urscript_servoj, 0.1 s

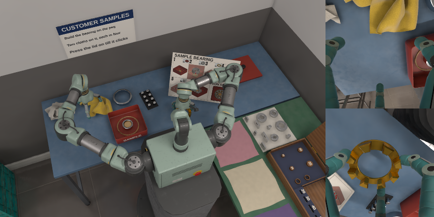R joints 101 42 -101 135 -117 98 149, 352 -164 102, 0 -1 -100, -6 100 -1, 90, tips 0 -63 146, 38 25 147, -42 28 146. L joints 102 49 -100 81 -117 110 -79, 557 350 149, 0 0 -100, 26 -97 0, 134, tips 0 75 146, 65 -37 147, -65 -37 147. Torso joints 306. Base. Camera -448 269 1560, 50 -19 -84, -35 -94 1
servoj([1.7617, 0.7314, -1.7686, 2.3583, -2.0454, 1.7134, 2.6004]) # right
rq_move(93) # right
set_thumb([0.000, -0.063, 0.146]) # right
set_index([0.038, 0.025, 0.147]) # right
set_middle([-0.042, 0.028, 0.146]) # right
servoj([1.7876, 0.8476, -1.7485, 1.4101, -2.0452, 1.9116, -1.3731]) # left
rq_move(15) # left
set_thumb([0.000, 0.075, 0.146]) # left
set_index([0.065, -0.037, 0.147]) # left
set_middle([-0.065, -0.037, 0.147]) # left
set_torso([0.306])
set_base([0.000, 0.000, 0.0000])

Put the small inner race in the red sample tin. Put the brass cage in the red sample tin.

servoj([1.7502, 0.5544, -1.7440, 2.2628, -2.0235, 1.7039, 2.5805]) # right
rq_move(119) # right
set_thumb([0.000, -0.041, 0.145]) # right
set_index([0.014, 0.010, 0.140]) # right
set_middle([-0.018, 0.011, 0.140]) # right
set_thumb([0.000, 0.075, 0.147]) # left
set_index([0.065, -0.038, 0.147]) # left
set_base([0.000, 0.000, 0.0002])
